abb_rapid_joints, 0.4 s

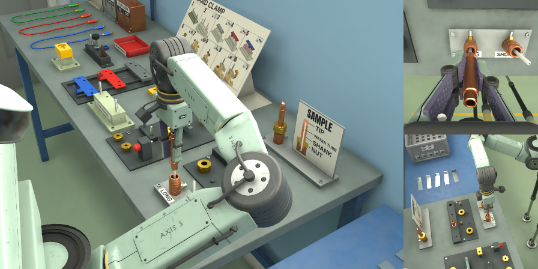R joints 11 115 -73 104 -61 99 -93, 521 326 998, 0 0 -100, 21 -98 0, 14. Torso joints 590. Base. Camera 283 -483 1633, 29 77 -57, 94 -35 1
MoveAbsJ [10.7,115.0,-72.7,104.0,-61.3,99.3,-92.9], vmax, fine, tool0;
g_MoveTo 14.2;
Set_torso [589.6];
Set_base [0.0,0.0,0.0];

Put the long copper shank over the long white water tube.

MoveAbsJ [11.1,113.0,-74.8,106.8,-63.5,96.8,-92.1], vmax, fine, tool0;
g_MoveTo 0.1;
Set_base [0.0,-0.1,0.0];
